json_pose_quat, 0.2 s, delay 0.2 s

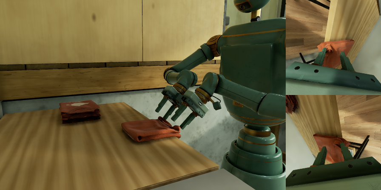R 530 -77 850, 70 9 -71, -71 1 -70, 45. L 530 59 851, 70 -9 -71, 71 0 70, 45. Base. Camera 954 703 1111, -38 -90 -19, -92 39 -1
{"right": {"position": [0.530, -0.077, 0.850], "rotation": [0.300, -0.664, 0.643, -0.237], "gripper": 0.045}, "left": {"position": [0.530, 0.059, 0.851], "rotation": [0.295, 0.666, 0.643, 0.239], "gripper": 0.045}, "base": [0.000, 0.000, 0.000]}

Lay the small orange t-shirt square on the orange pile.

{"right": {"position": [0.519, -0.077, 0.857], "rotation": [0.309, -0.661, 0.638, -0.246]}, "left": {"position": [0.520, 0.059, 0.858], "rotation": [0.303, 0.662, 0.639, 0.248]}}
